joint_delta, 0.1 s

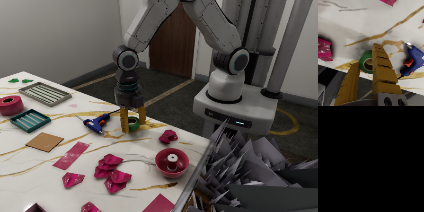R joints 33 37 106 37 -74, 410 -230 32, 0 0 -100, 65 -76 0, 58. Torso joints 421. Camera 846 155 466, -72 -44 -53, -52 85 0

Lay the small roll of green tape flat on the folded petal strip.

R476446536519524482
